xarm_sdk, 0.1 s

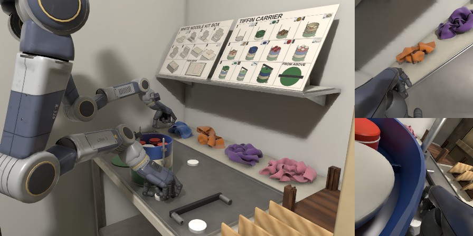R 366 -95 804, 9 11 -99, 77 -64 0, 33, tips 15 14 109, 15 80 111, 6 44 74, -10 40 66, -22 40 60. L 606 289 902, 0 0 -100, -100 0 0, 32, tips 16 -15 108, 15 -80 109, 7 -44 74, -10 -40 66, -21 -39 59. Base. Camera -9 -741 1240, 54 81 -23, 83 -55 0
right.set_servo_cartesian([366.4, -94.6, 803.5, 179.8, -8.1, 50.1])
right.set_gripper_position(296)
right.move_thumb(14.9, 13.6, 109.0)
right.move_index(15.4, 80.3, 110.7)
right.move_middle(6.3, 43.7, 74.0)
right.move_ring(-9.8, 40.1, 65.9)
right.move_little(-21.7, 39.5, 59.6)
left.set_servo_cartesian([605.7, 289.5, 901.9, -179.9, -0.1, -89.9])
left.set_gripper_position(284)
left.move_thumb(16.1, -14.5, 108.0)
left.move_index(15.5, -79.6, 109.2)
left.move_middle(6.6, -43.6, 74.1)
left.move_ring(-9.5, -40.1, 65.8)
left.move_little(-21.4, -39.3, 59.3)
base.move(0.0, 0.0, 0.0)

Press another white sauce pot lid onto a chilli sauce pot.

right.set_servo_cartesian([365.9, -94.5, 801.2, 179.9, -7.9, 50.1])
right.set_gripper_position(262)
right.move_thumb(15.9, 17.6, 106.9)
right.move_index(15.4, 76.2, 107.6)
right.move_middle(6.3, 43.7, 74.2)
right.move_ring(-9.8, 40.2, 66.3)
right.move_little(-21.5, 39.3, 59.8)
left.set_servo_cartesian([606.0, 289.4, 901.6, -179.9, -0.1, -89.9])
left.move_thumb(16.1, -14.4, 108.0)
left.move_index(14.9, -79.2, 108.9)
left.move_middle(6.6, -43.6, 73.5)
left.move_ring(-9.5, -40.2, 65.8)
left.move_little(-21.1, -39.2, 58.8)
base.move(-0.1, 0.0, 0.0)
